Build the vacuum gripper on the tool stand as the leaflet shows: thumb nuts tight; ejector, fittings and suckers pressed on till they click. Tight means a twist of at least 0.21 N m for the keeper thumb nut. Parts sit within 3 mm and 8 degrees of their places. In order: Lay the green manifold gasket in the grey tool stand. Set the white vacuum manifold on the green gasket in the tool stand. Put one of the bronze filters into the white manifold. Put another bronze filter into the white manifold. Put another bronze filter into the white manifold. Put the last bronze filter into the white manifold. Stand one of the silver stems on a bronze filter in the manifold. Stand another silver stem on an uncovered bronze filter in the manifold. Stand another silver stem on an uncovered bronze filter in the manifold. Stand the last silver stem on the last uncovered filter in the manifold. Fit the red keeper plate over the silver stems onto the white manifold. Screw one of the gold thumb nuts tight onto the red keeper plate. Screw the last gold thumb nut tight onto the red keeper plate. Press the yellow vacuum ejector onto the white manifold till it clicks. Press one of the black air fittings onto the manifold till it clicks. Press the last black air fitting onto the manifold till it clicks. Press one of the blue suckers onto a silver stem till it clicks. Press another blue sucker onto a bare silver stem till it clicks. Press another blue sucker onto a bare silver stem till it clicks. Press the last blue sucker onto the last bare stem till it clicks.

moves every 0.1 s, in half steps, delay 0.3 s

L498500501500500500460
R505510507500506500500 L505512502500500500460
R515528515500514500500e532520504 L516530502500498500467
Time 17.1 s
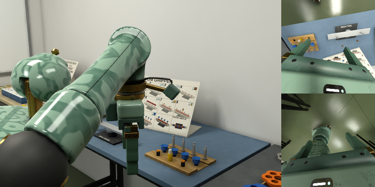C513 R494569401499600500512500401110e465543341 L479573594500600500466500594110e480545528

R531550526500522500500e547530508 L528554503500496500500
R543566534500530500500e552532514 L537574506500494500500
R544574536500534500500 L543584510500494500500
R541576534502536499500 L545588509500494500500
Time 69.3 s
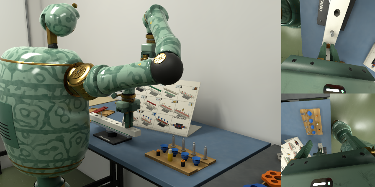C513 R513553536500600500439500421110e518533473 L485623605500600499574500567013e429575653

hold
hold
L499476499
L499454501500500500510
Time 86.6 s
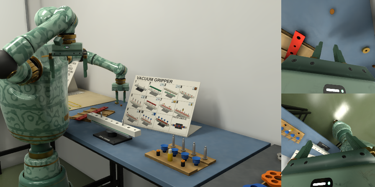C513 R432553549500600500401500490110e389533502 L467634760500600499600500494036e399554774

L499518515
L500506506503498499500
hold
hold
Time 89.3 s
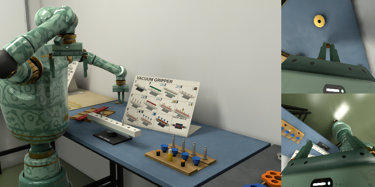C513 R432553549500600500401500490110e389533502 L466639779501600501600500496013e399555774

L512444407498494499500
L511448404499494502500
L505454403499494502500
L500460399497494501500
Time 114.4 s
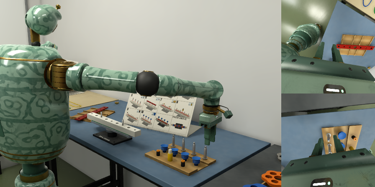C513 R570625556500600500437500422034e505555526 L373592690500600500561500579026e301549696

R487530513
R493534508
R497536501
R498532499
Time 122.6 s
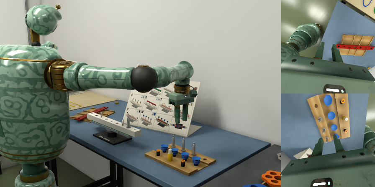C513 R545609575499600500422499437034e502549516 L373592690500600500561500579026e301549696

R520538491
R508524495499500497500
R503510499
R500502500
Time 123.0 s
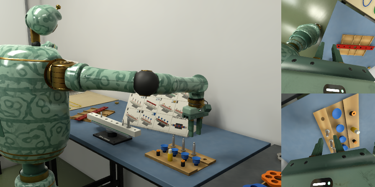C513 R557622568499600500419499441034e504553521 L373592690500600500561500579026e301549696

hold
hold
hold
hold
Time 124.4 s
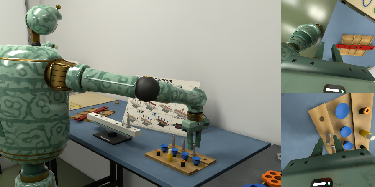C513 R556637571499600499419499442034e504560525 L373592690500600500561500579026e301549696

R500498500
R500498500501500498466
hold
hold
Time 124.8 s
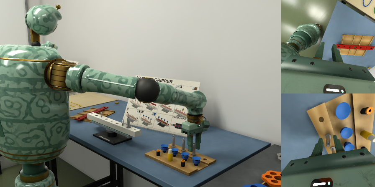C513 R556639570500600499419499442034e504560526 L373592690500600500561500579026e301549696

hold
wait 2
R498476499
R496454500
R481442500
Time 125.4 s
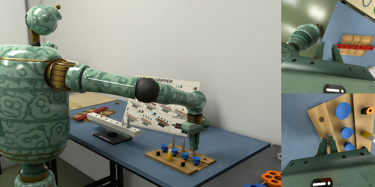C513 R556639571500600499419500441011e504560525 L373592690500600500561500579026e301549696

R461436502
R440434503
R422434504501500503500
R413434508
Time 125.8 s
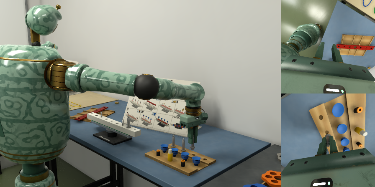C513 R554629571501600499419500441011e504557522 L373592690500600500561500579026e301549696

R410436513
R410442521
R408448528e497478493
R407454537e501484505
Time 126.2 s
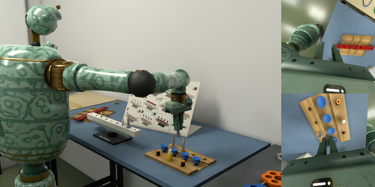C513 R537614572501600500419501441011e500551511 L373592690500600500561500579026e301549696

R408460544e509488520
R409466550
R410466553
R409468554
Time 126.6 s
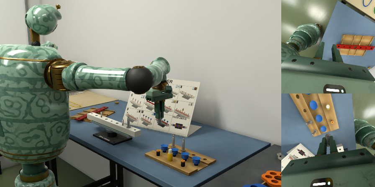C513 R517603579501600500419501442011e498548508 L373592690500600500561500579026e301548696

R409472557
R412480564
R419492572
R426506579
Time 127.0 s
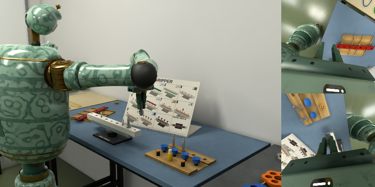C513 R497596591501600500419500442011e502545516 L373592690500600500561500579026e301548696

R432516585502500501500
R440526583
R451536573
R468552549
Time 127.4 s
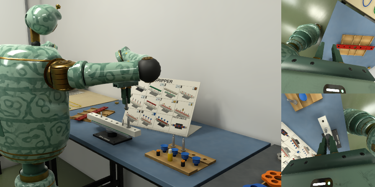C513 R480595607500600499419500442011e507544536 L373592690500600500561500579026e301548696

R487564522
R494560506
R497546501
R499526502
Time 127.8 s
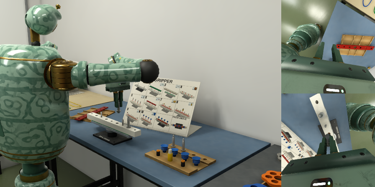C513 R471604620500600499419500442011e506548555 L373592691500600500561500579026e301548696

R500512500
hold
R498500499
hold
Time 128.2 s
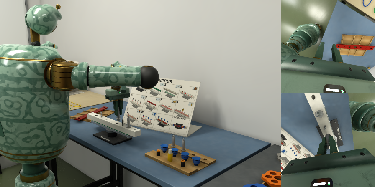C513 R471613620500600500419500441011e506554556 L373592690500600500561500579026e301548696

hold
hold
R493506508
R488514516
R489518514
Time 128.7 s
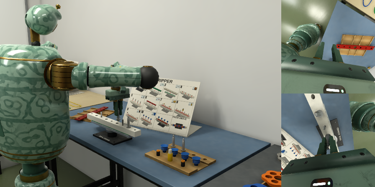C513 R471613620500600500419500442011e506554556 L373592690500600500561500579026e301548696

R493516508
R497514501
R500512500
R500508500
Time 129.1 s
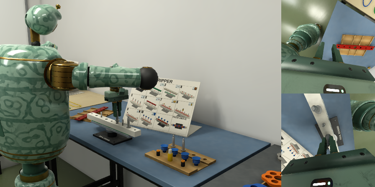C513 R469616623500600500419500442011e505556560 L373592691500600500561500579026e301548696

R500504500
hold
hold
hold
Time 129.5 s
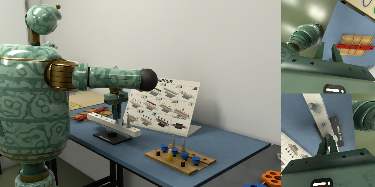C513 R469619623500600500419500442011e505558560 L373592690500600500561500579026e301548696

R498500499498500499517
hold
R500500500500500500500
hold
hold
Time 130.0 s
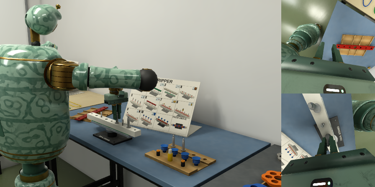C513 R469619623500600499419500442011e505558560 L373592690500600500561500579026e301548696

hold
hold
hold
hold
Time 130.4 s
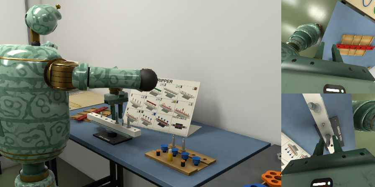C513 R469619623500600499419500442028e505558560 L373592690500600500561500579026e301548696

hold
R498476499
R499452497500500500506
R508442495
R519440488
R542444474
R565450462
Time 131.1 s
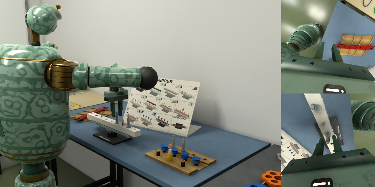C513 R469614623500600500419500442029e505555560 L373592690500600500561500579026e301548696

R582460454
R588468448
R590484447500500500500
R592498448
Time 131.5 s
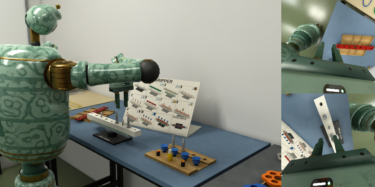C513 R478602618500600500419500442034e507547551 L373592690500600500561500579026e301548696

R592508448
R592516448
R593520447
R593522447
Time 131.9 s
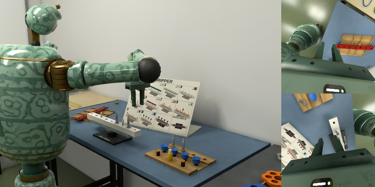C513 R498598607500600500419500441034e506544534 L373592690500600500561500579026e301548696

R591530450
R587538452
R584548455
R578558456
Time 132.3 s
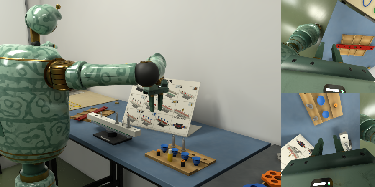C513 R519602595500600500419500441034e504546524 L373592690500600500561500579026e301548696

R573562457
R567562463
R544552478
R521540489
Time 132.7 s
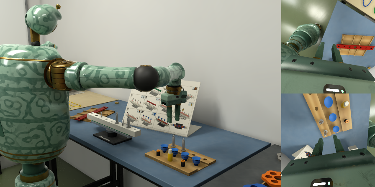C513 R537613585499600500419499441034e504549521 L373592690500600500561500579026e301548696

R509524496
R503510499
hold
hold
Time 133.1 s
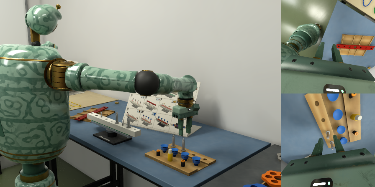C513 R547623579499600500419499442034e504554523 L373592690500600500561500579026e301548696

hold
hold
hold
R494514510
R489528519
